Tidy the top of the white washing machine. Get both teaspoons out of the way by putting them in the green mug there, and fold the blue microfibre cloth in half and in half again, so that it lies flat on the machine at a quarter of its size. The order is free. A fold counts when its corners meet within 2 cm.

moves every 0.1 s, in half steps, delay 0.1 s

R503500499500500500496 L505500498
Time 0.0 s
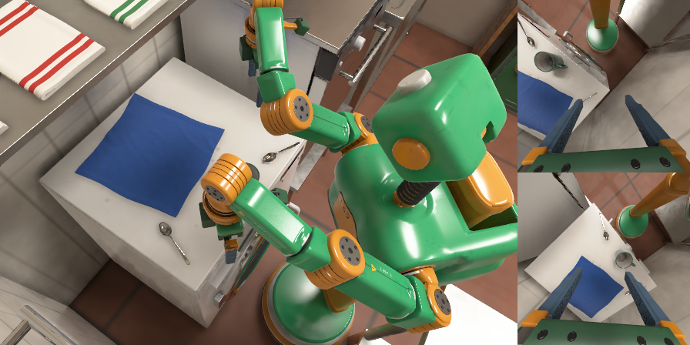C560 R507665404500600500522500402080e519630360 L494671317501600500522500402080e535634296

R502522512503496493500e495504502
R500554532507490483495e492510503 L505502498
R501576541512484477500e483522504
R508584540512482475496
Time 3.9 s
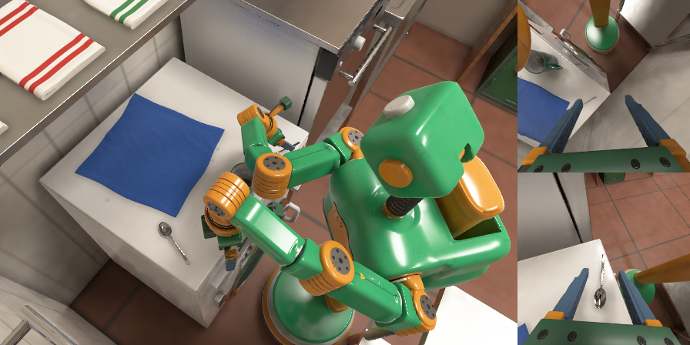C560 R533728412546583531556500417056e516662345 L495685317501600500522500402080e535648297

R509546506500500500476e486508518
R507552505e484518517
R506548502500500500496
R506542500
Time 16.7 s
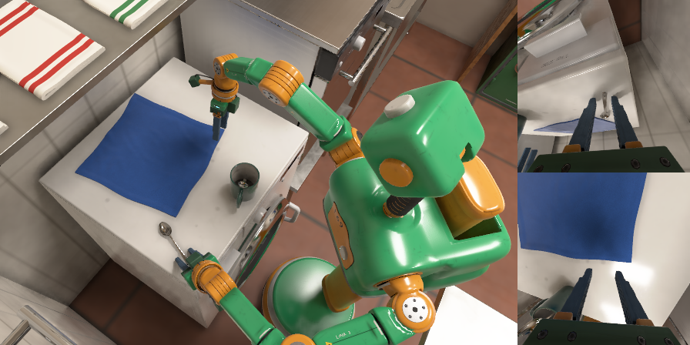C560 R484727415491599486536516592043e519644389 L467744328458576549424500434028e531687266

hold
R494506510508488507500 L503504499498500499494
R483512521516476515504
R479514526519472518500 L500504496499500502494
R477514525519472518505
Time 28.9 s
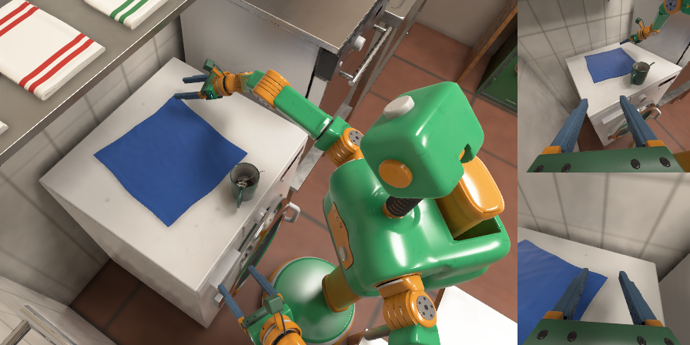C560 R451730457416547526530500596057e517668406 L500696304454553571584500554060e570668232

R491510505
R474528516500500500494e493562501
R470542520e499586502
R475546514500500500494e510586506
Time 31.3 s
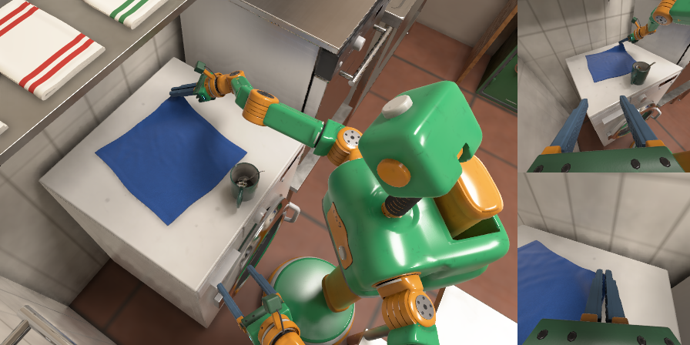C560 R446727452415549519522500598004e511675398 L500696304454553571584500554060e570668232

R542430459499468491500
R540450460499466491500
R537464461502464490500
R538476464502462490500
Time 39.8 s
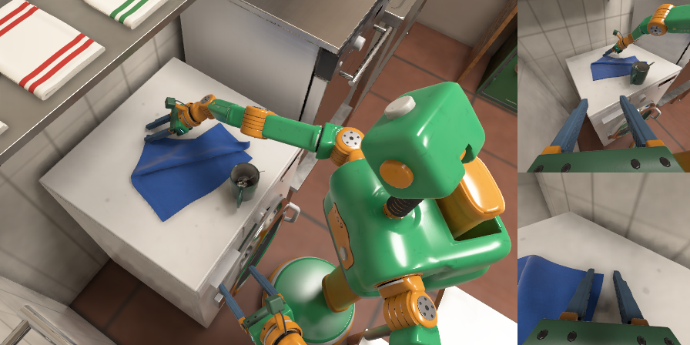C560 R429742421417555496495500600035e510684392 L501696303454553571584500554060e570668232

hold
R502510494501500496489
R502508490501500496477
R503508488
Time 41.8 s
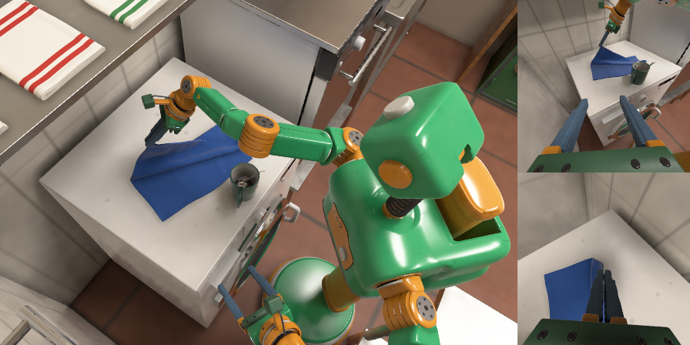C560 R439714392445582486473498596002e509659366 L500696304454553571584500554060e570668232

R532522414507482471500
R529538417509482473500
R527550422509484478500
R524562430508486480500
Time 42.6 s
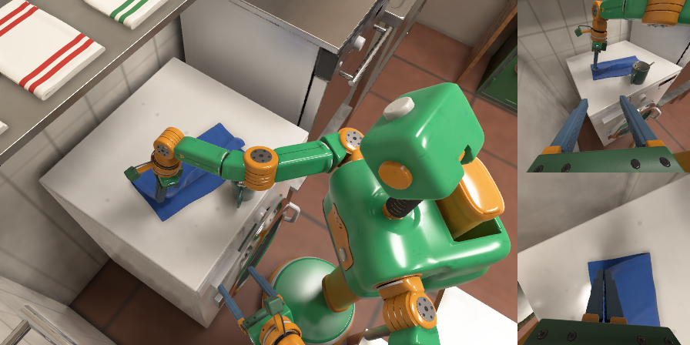C560 R447730361477597488454500589002e510668353 L500696303454553571584500554060e570668232

hold
hold
hold
hold
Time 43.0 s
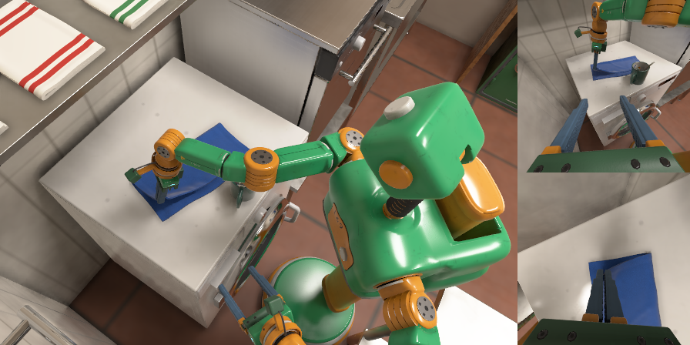C560 R447730361477597489454499589002e511668353 L500696303454553571584500554060e570668232

R503500503
hold
hold
hold
R500516494
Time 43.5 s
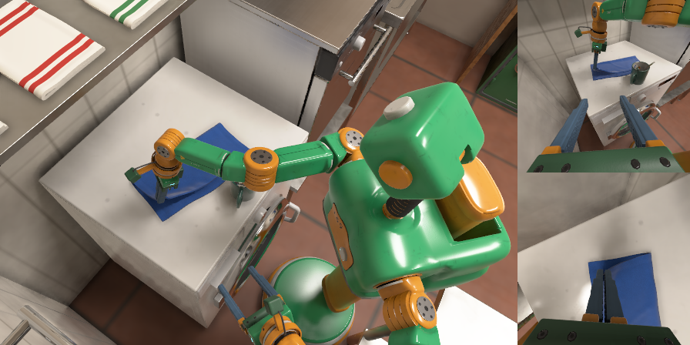C560 R447730361477597489454499589002e510668353 L500696303454553571584500554060e570668232

R499532487
R498538484
R498538484
R498538484
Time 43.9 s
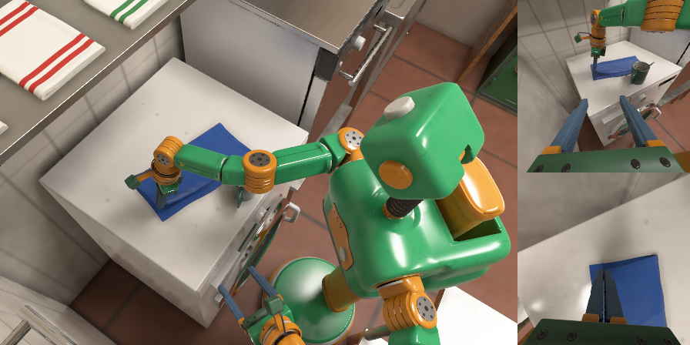C560 R447735359477597489454499589002e510671353 L500696303454553571584500554060e570668232

R497534486497500501524
R500522489
R504506491
R509498484
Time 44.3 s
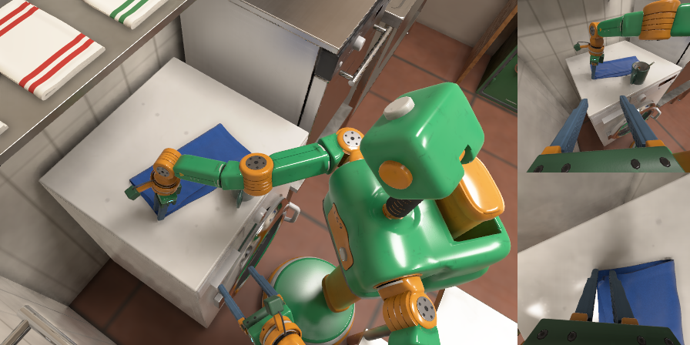C560 R446742356477597488454500589026e509676354 L500696303454553571584500554060e570668232

R512496475
R514494471
R512492475
R510494487
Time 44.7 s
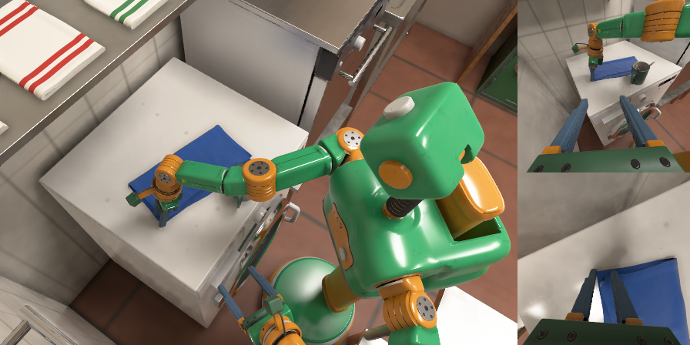C560 R447742351477597488454500589026e511675349 L500696303454553571584500554060e570668232

hold
hold
hold
R506466507500500500518
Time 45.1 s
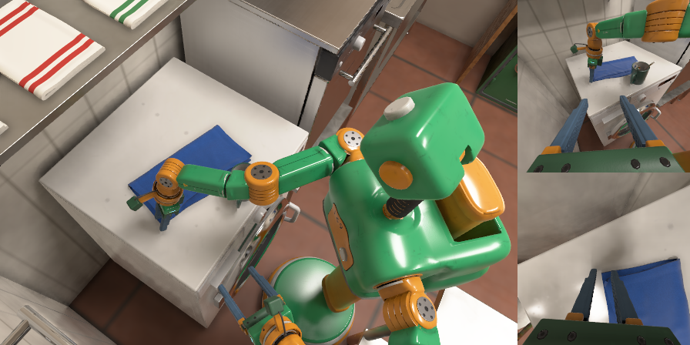C560 R448741349477597488454500589026e512674348 L500696303454553571584500554060e570668232

R509436510
R508450507
R505482504
hold
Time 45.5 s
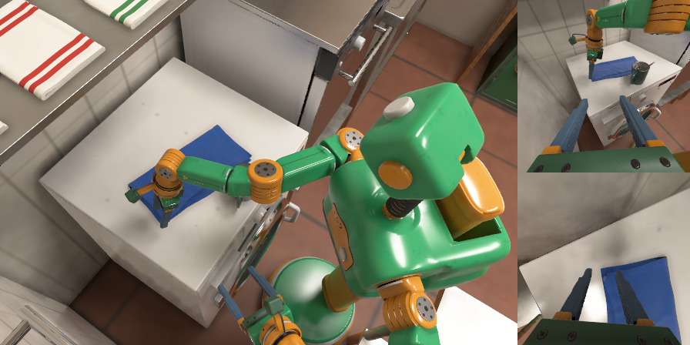C560 R449732350477596488454500589044e513669347 L501696303454553571584500554060e570668232

hold
hold
R504498501
hold
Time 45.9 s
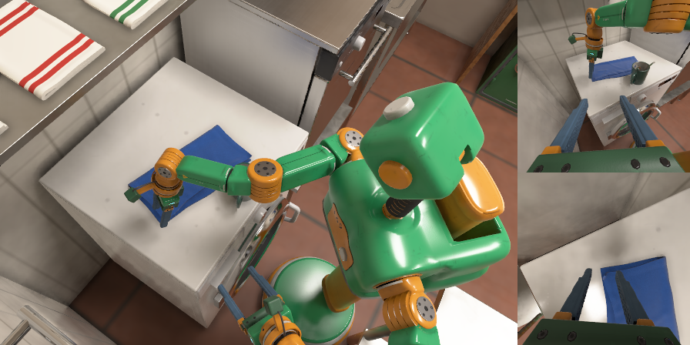C560 R449732350477597488454500589044e513670347 L500696303454553571584500554060e570668232

hold
hold
R511524504
R519546506e504508491
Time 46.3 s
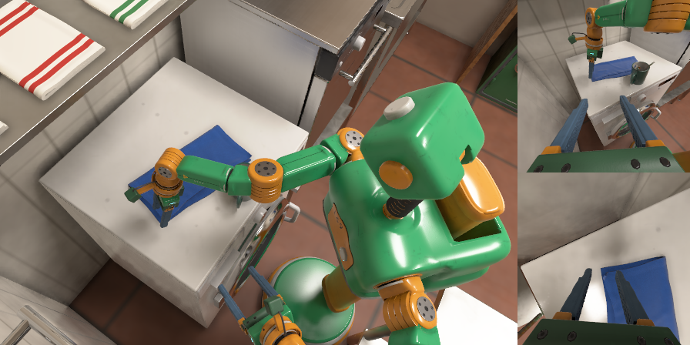C560 R449732350477597488454500589044e513669347 L500696303454553571584500554060e570668232

R517548505e503514493
R509536499e496518500
R506522485e501514496
R509510473e501494496
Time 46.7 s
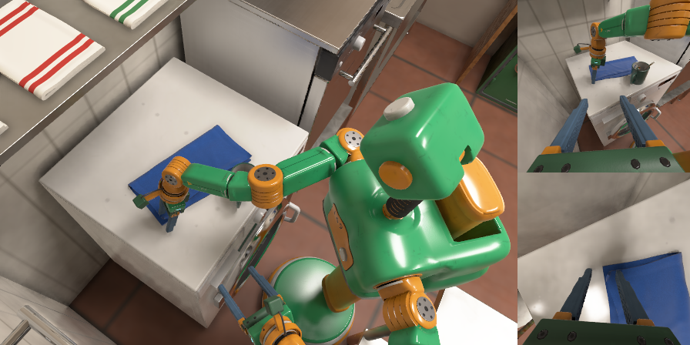C560 R451742350477597488454500589044e514672345 L500696303454553571584500554060e570668232

R509502467e501484498
R508500464500498500500e502484501
R507498471e499488502
R505490476e501486503
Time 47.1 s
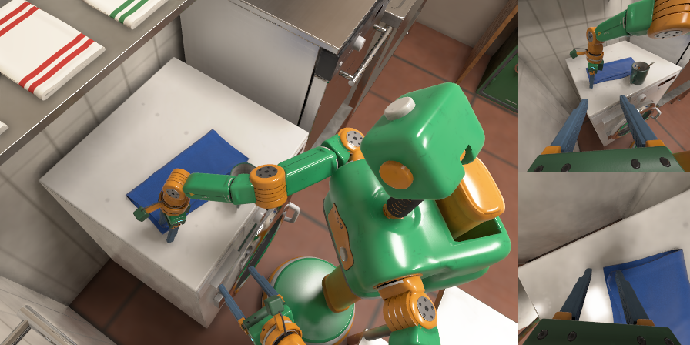C560 R452742343477597488453499588044e515670344 L500696303454553571584500554060e570668232

R503464486e502474505
R503444497e501466507
R506458502e502476505
R503484503
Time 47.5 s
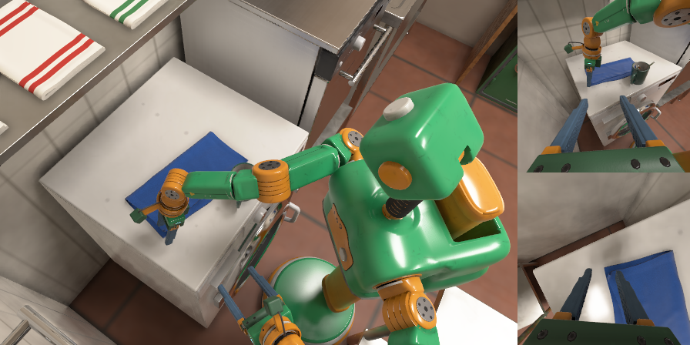C560 R452734340476596488453500588044e516662344 L500696303454553571584500554060e570668232

R503500503501500498500
hold
hold
R484506541499500502476
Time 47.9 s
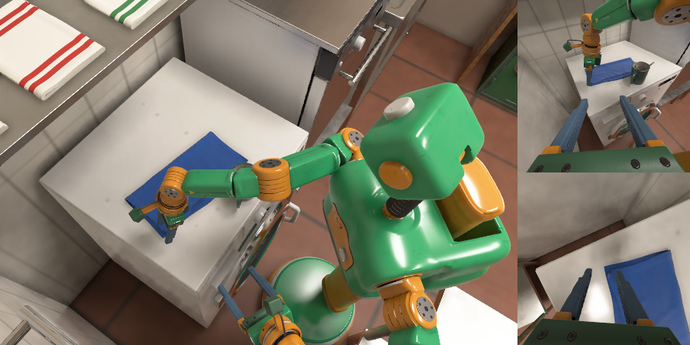C560 R452734340477597488453500588044e516663344 L500696303454553571584500554060e570668232

R468514575
R475528561
R493536523500500500500
R506524491
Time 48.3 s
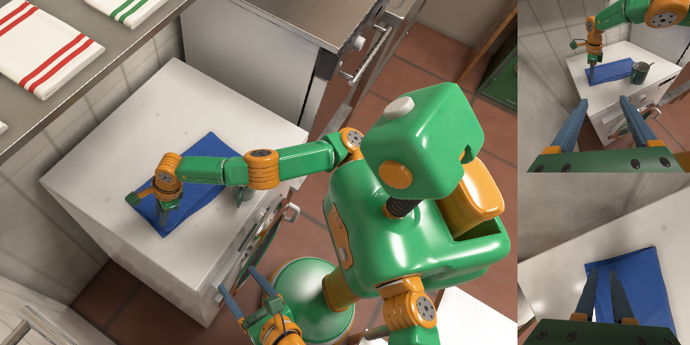C560 R448738351477597488453500588020e511666352 L500696304454553571584500554060e570668232

R512508477
R512502477
R507502481
R506508490
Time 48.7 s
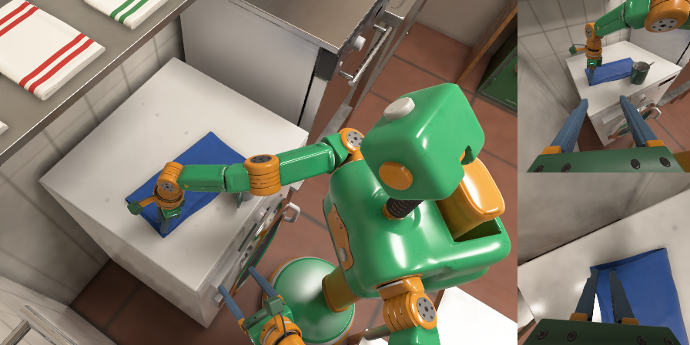C560 R449740346477597488453499588020e512668350 L500696303454553571584500554060e570668232

R505512493
R504510495
R504502500500500500510
R504484501
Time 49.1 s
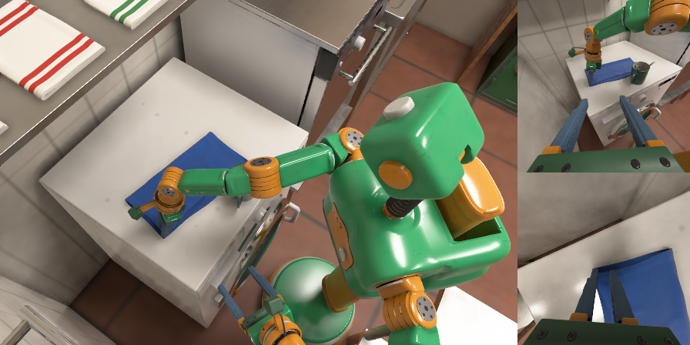C560 R449742344477597488453499588024e512669349 L500696303454553571584500554060e570668232

R502468501500500500514
R503458499
R505458498
R505472498
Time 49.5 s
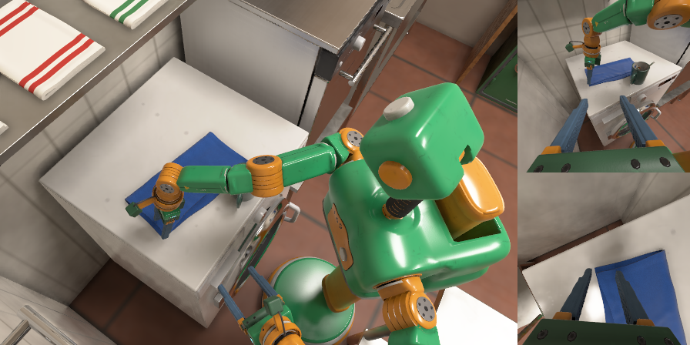C560 R449735344477597489453499588044e513666348 L500696303454553571584500554060e570668232

hold
hold
hold
R517498528497514501500
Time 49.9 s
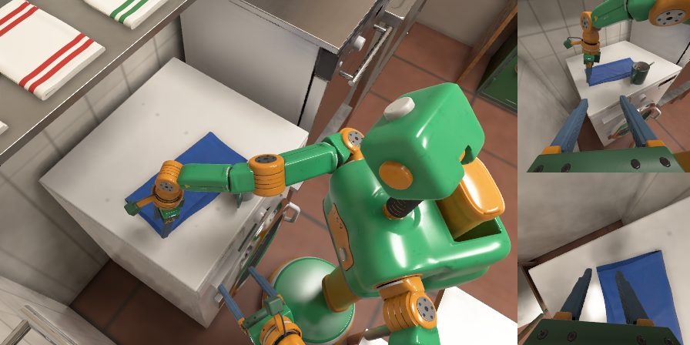C560 R450733343477597489453499588044e514664348 L500696303454553571584500554060e570668232

R533496556497530501503
R542494568500536500500e519456495
R542496568500536500503e515458506
R542496568498536499500e512464509
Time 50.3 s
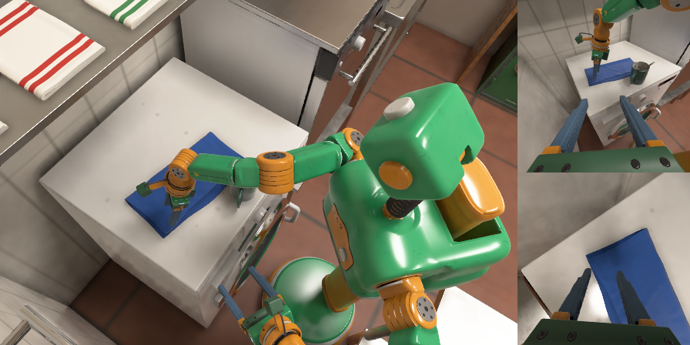C560 R456732354474596492472501596048e517658346 L500696303454553571584500554060e570668232

R540496568498536499500e510472508
R540496568501534498500
R540498568501536498500
R540496568501536498500
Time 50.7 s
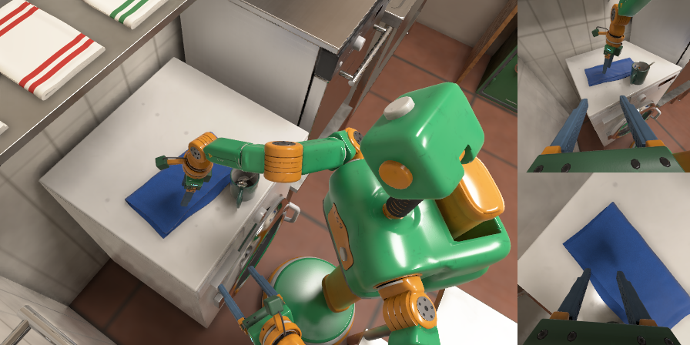C560 R464731368472596497497503600048e520650348 L500696303454553571584500554060e570668232

R540496568500536500504
R542496568498536499500
R542496568498536499505
R540496568500536500500
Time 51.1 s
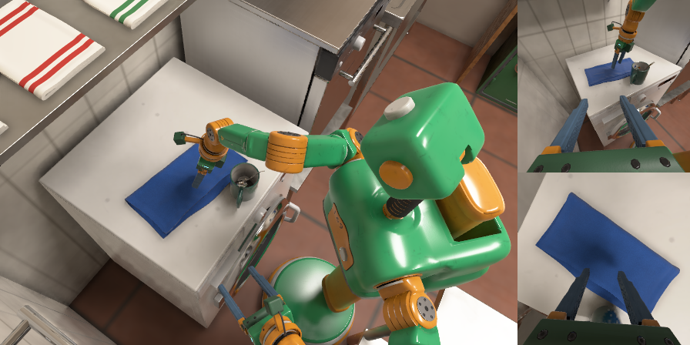C560 R472731382472596502523505597053e521646350 L500696303454553571584500554060e570668232

R540496568501536498500
R540496566501536498500
R540498566500536500503
R540496566500536500500
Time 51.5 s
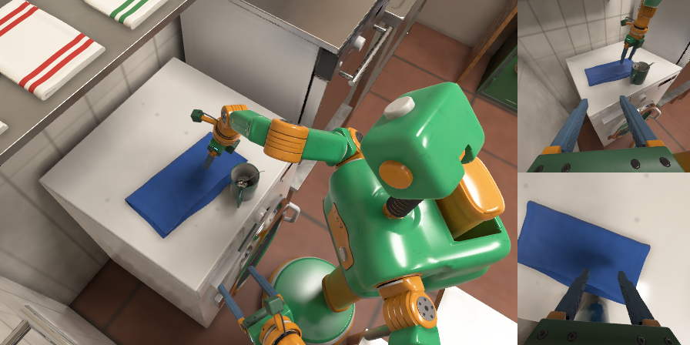C560 R481730397474596509550506586056e520643356 L500696303454553571584500554060e570668232

R540496566498536499500
R540496566498536499500
R537498562500534500500
R525498540503522499500
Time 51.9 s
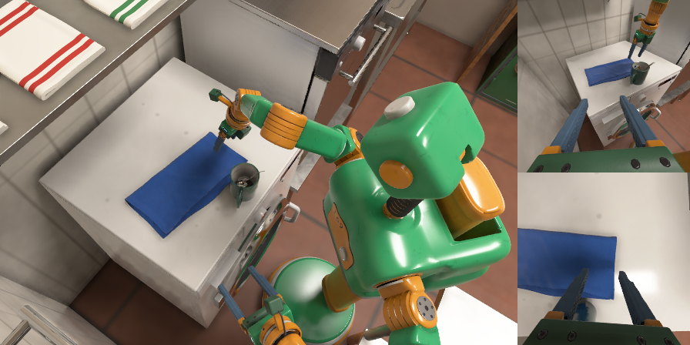C560 R489729409476596512568508572056e519642362 L500696304454553571584500554060e570668232

hold
hold
R502500501
R502504501
